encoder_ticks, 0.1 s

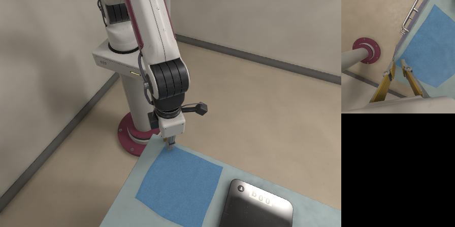R joints -46 39 90 0 51 94, 409 408 876, 0 0 -100, 74 68 0, 21. Camera 659 528 1423, -53 -24 -82, -42 91 0
1520,2495,3071,2046,2625,3117,21

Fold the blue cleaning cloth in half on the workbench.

1520,2502,3075,2046,2614,3117,21
